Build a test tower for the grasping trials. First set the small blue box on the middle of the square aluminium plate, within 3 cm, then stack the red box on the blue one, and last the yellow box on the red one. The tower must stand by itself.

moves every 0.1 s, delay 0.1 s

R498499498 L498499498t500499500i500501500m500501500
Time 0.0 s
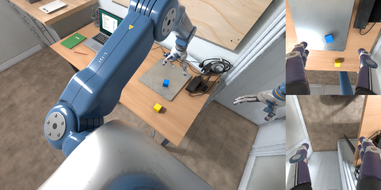C560 R636639312500600500422500563126t500425646i512574647m488574647e590535256 L550639384500600500578500437126t500575645i512426647m488426647e503535327

R499498499 L499499499t500488500i500512500m500512500
L498501498501499499500i500512500m500512500
L497503498502498499500t500490500i500511500m500511500
L496504498503497499500t500493500i500511500m500511500
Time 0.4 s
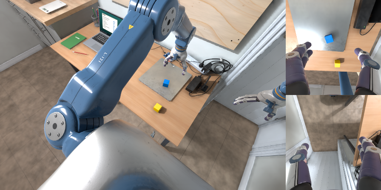C560 R637639313500600500422500563126t500425646i512574647m488574647e590535256 L550639384501600501578500438110t500564646i512437647m488437647e503535327

L496506498504496498500t500494500i500511500m500511500
L496509498504496497500t500494500i500511500m500511500
L495511498505495497500t500494500i500509500m500509500
L494512498506494497500t500493500i500504500m500504500
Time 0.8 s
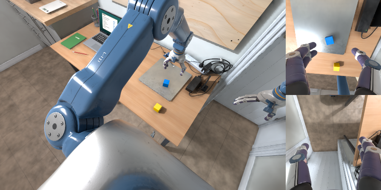C560 R637639313500600500422500563126t500425646i512574647m488574647e591535256 L549643384503600507582501443090t500557646i512450647m488450647e503534327

L495512498506494497500t500492500i500503500m500503500
L494513497506494496500t500501500
L494513497506493496500t500494500i500509499m500509499
L494513498506493497500t500497500i500501500m500501500
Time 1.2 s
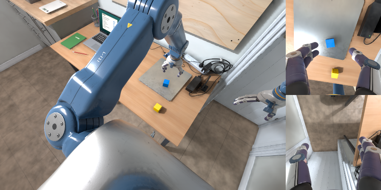C560 R637639313500600500422500563126t500425646i512574647m488574647e590535256 L547649384507598516587501451081t500551646i512454647m488454647e503533327

L494513498506493497500i500502500m500502500
L494513498506494497500t500499499i500497500m500497500
L494512499506494497500
L493511498505494497500
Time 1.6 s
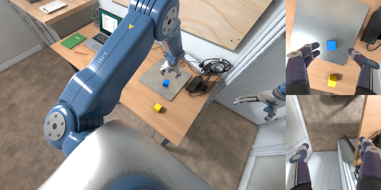C560 R637639313500600500422500563126t500425646i512574647m488574647e590535256 L545655384510596525591501460074t500547646i512456647m488456647e503534327

L494510498505495498500
L494509497504496499500
L495506497503497499500
L496503498502498499500
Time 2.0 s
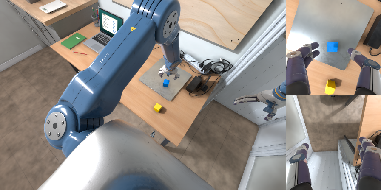C560 R637639313500600500422500563126t500425646i512574647m488574647e591535256 L544660384511595531594500466075t500547645i512455646m488455646e505536327

L496501498
hold
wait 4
L496499497
hold
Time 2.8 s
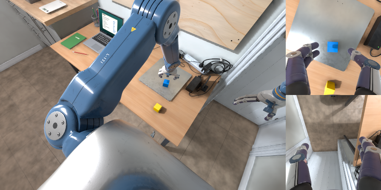C560 R637639313500600500422500563126t500425646i512574647m488574647e590535256 L544660384511594532594500467075t500547645i512455646m488455646e505537327

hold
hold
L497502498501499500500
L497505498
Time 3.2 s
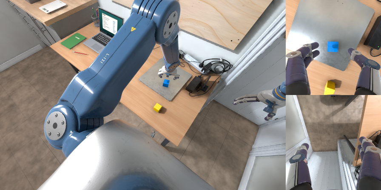C560 R637639313500600500422500563126t500425646i512574647m488574647e591535256 L543660384511594532594500467075t500547645i512455646m488455646e505536327

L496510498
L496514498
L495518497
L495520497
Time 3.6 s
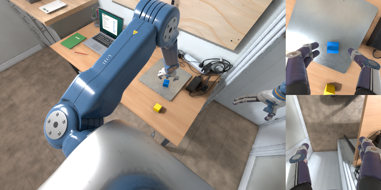C560 R637639313500600500422500563126t500425646i512574647m488574647e591535256 L544665384511594532595500467075t500547645i512455646m488455646e505540328

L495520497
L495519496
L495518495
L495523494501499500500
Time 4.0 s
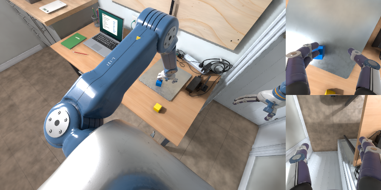C559 R637638313500600500422500563126t500425646i512574647m488574647e591535257 L544672386510594533595501467075t500547645i512455646m488454645e507547331

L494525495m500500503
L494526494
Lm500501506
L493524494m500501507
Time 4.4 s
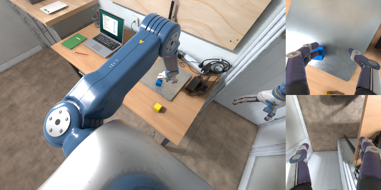C559 R637638314500600501422500563126t500425646i512574647m488574647e591535258 L544673387506593536595506468076t500547645i512455646m488454642e509550331

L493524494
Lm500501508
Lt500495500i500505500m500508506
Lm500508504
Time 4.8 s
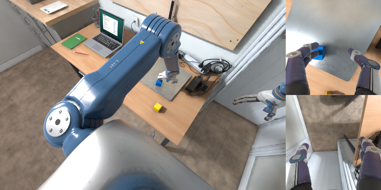C559 R637638314500600501422500563126t500425646i512574647m488574647e591536259 L544673387505593536595507469075t500547645i512455646m488454644e510550331

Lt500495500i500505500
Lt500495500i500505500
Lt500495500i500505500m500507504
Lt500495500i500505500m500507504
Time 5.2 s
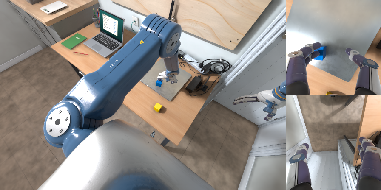C559 R637638314500600501422500563126t500425646i512574647m488574647e591535258 L544673387505593536595507469065t500540645i512461647m488456642e510550331

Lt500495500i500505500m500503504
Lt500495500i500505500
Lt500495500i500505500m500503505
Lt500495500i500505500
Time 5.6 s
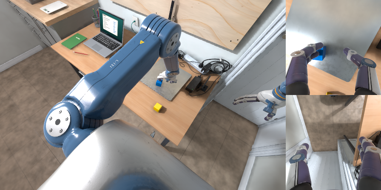C559 R637638313500600501422500563126t500425646i512574647m488574647e591535258 L544673387505593536595507468056t500534645i512467647m488455641e510550331

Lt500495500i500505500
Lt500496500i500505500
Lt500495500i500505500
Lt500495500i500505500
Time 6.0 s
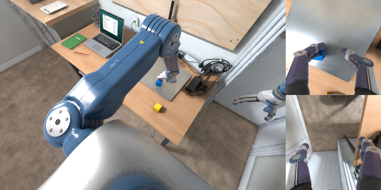C559 R637638313500600501422500563126t500425646i512574647m488574647e591535258 L544673387505593536595507468048t500529645i512473647m488455641e510550331

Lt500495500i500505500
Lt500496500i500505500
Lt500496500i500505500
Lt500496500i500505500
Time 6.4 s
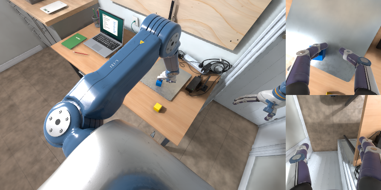C559 R637638313500600501422500563126t500425646i512574647m488574647e591535258 L544673387505593536595507468039t500523645i512479647m488455641e510550331

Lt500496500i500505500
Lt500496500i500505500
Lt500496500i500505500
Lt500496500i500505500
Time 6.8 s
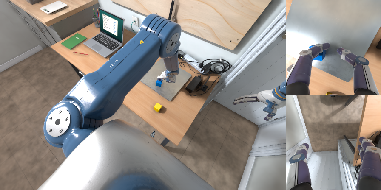C559 R637638313500600501422500563126t500425646i512574647m488574647e591535258 L544673387505593536595507468032t500518645i512484647m488455641e510550331

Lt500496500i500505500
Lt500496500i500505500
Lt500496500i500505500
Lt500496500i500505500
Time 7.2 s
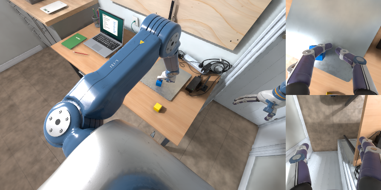C559 R637638313500600501422500563126t500425646i512574647m488574647e591535258 L544673387505593536595507468024t500513645i512490647m488455641e510550331

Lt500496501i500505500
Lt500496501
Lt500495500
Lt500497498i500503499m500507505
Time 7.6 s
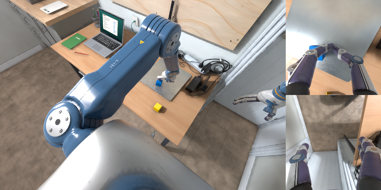C559 R637638313500600501422500563126t500425646i512574647m488574647e591535258 L544673387505593536595507468017t500508646i512495647m488455641e510550331

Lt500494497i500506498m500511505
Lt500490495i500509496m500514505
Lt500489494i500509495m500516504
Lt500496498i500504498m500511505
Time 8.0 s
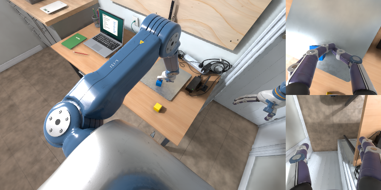C559 R637638313500600501422500563126t500425646i512574647m488574647e591535258 L544673387505593536595507468010t500503644i512497646m488456641e510550331

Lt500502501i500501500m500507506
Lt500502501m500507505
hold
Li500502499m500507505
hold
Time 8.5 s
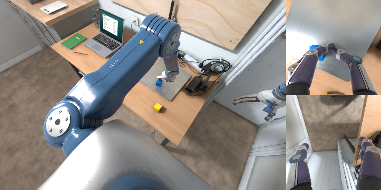C559 R637638313500600501422500563126t500425646i512574647m488574647e591535258 L544673387505593536595507468012t500505644i512497646m488455641e510550331

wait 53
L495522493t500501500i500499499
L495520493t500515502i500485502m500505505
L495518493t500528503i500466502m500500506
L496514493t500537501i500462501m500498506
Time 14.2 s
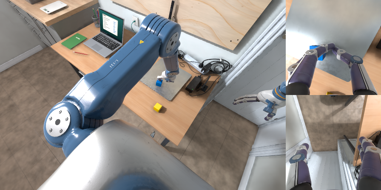C559 R637638313500600501422500563126t500425646i512574647m488574647e591535258 L544673387505593535595507468017t500509645i512494646m488455641e509550331

L495510494t500528499m500498506
L495506494t500518498i500483498m500498505
L495502495m500497505
L495497495i500496499
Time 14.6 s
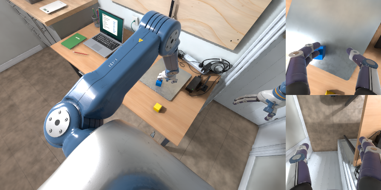C559 R637638313500600500422500563126t500425646i512574647m488574647e591535257 L544672386507594534595505468072t500545646i512457648m488455645e508548330

L495492495500501496500t500501500
L495487495m500497501
L491485495m500500499
L487487495m500501498
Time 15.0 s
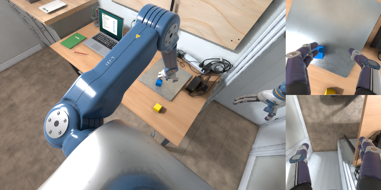C560 R637638312500600500422500563126t500425646i512574647m488574647e590535256 L543668384510594533595501467079t500548645i512453647m488451649e506543328

L483492495m500502498
L481496496500501500500
L480499497
L480500496501501501500
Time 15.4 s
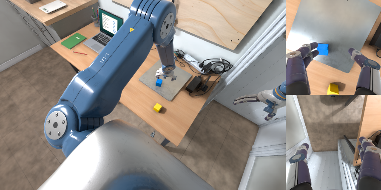C560 R637638313500600500422500563126t500425646i512574647m488574647e591535256 L539664385512594532594500466078t500548645i512453647m488453647e502538330

L480501495501501501500
L481502494
L483502494
L485502493501500500500
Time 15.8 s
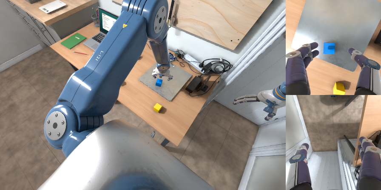C560 R637638313500600500422500563126t500425646i512574647m488574647e590535256 L533664386512594532594500465078t500548645i512453647m488453647e498537332

L487502492
L489502492
hold
hold
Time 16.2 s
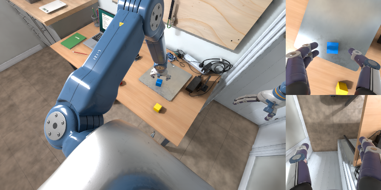C560 R637638313500600500422500563126t500425646i512574647m488574647e591535256 L531664386512594532594500465078t500548645i512453647m488453647e496536333

hold
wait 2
L492502490
hold
hold
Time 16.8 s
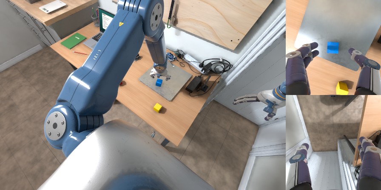C560 R637639313500600500422500563126t500425646i512574647m488574647e591535256 L530664386511594532594501465078t500548645i512453647m488453647e496536333

hold
L493503492500501500500
L493505492
L493506492499500500500
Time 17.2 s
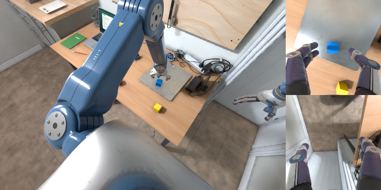C560 R637639313500600500422500563126t500425646i512574647m488574647e590535256 L531664386512594531593500464078t500548645i512453647m488453647e496537333

L493505493
L493506493499500501500
L493506494499500501500
L494506495499500501500
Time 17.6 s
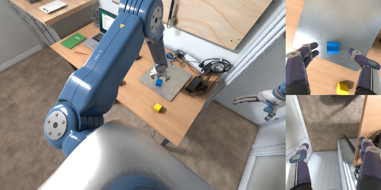C560 R637639313500600500422500563126t500425646i512574647m488574647e591535256 L530667386511595529593500464078t500548645i512453647m488453647e496539334

L495505496
L495505496499500501500
L495505497
L496505497499500500500
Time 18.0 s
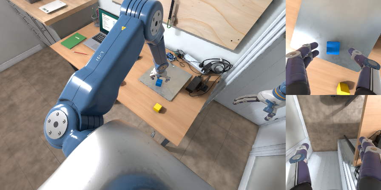C560 R637639313500600500422500563126t500425646i512574647m488574647e590535256 L530669386510596526593500464078t500548645i512453647m488453647e496541335

L496504497499500501500
L496504497499500501500
L497504498499500501500
L497504499499500501500
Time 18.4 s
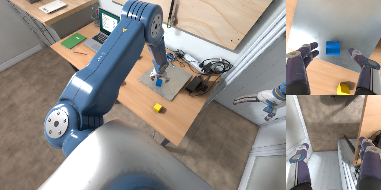C560 R637639313500600500422500563126t500425646i512574647m488574647e591535256 L530672386510597524593500463078t500548645i512453647m488453647e496543336

L497504499499499501500
L496505498499499501500
L497504498
L497504499500500501500
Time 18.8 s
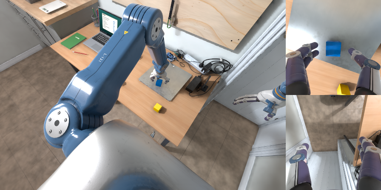C560 R637639313500600500422500563126t500425646i512574647m488574647e591535256 L530674386509597521593500464078t500548645i512453647m488453647e497546337

L497504499
L497505499500500500500
L498504499500500500500
L498504499
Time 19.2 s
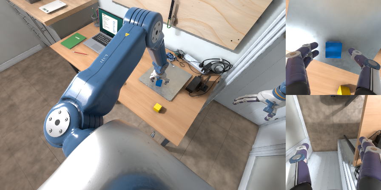C560 R637639313500600500422500563126t500425646i512574647m488574647e590535256 L530677386508597521593500464078t500548645i512453647m488453647e497548337

L497504498
L497504498
L497503499
L498501499
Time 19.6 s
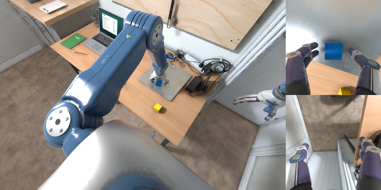C560 R637639313500600500422500563126t500425646i512574647m488574647e590535256 L530679386508598520593500463078t500548645i512453647m488453647e498551337

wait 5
L497498499
hold
hold
Lt500498500i500502500m500502500
Lt500496500i500505500m500505500
Lt500496500m500505500
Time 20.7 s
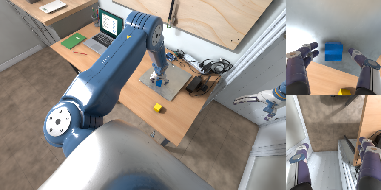C560 R637639313500600500422500563126t500425646i512574647m488574647e591535256 L530679387508598521593500463078t500548645i512453647m488454647e498551338

Lt500496500i500505500m500505500
Lt500496500i500505500m500505500
Lt500496500i500505500m500505500
Lt500495500i500505500m500505500
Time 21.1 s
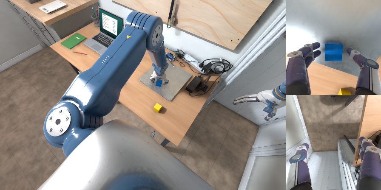C560 R637639313500600500422500563126t500425646i512574647m488574647e591535256 L530679387508598521593500463067t500543645i512459647m488460647e498551338

Lt500495500i500505500m500505500
Lt500495500i500505500m500505500
Lt500495500i500505500m500505500
Lt500495500i500505500m500505500
